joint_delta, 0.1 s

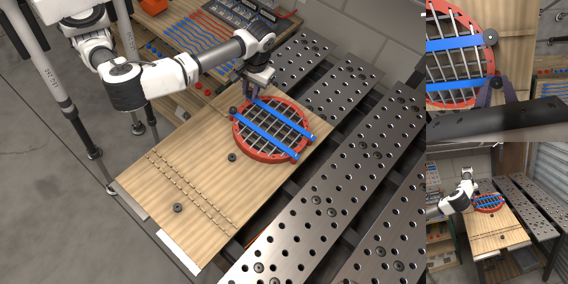R joints 12 110 -89 101 -70 87 160, 620 322 63, 0 -1 -100, -95 -32 0, 24. Torso joints 639. Base. Camera 1077 -176 859, -41 32 -85, 60 80 1

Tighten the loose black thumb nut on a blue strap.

R500486511502487512361510
